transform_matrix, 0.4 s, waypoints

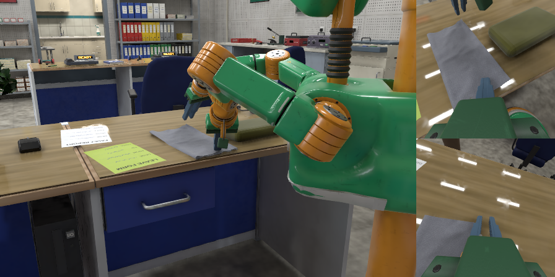R 527 -406 180, 49 -43 -75, -58 -81 9, 16. L 354 -186 152, 28 -61 -74, -92 -40 -1, 0. Camera 67 771 476, 30 -91 -29, -95 -31 -1
right matrix: 0.651 -0.578 0.493 0.527 -0.392 -0.811 -0.433 -0.406 0.650 0.089 -0.755 0.180; gripper: 0.016
left matrix: 0.289 -0.917 0.275 0.354 -0.684 -0.398 -0.612 -0.186 0.670 -0.012 -0.742 0.152; gripper: 0.000

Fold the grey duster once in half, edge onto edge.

right matrix: 0.776 -0.198 0.598 0.531 -0.045 -0.964 -0.261 -0.400 0.629 0.176 -0.758 0.175; gripper: 0.024
left matrix: 0.290 -0.917 0.275 0.354 -0.686 -0.400 -0.609 -0.186 0.668 -0.012 -0.744 0.151
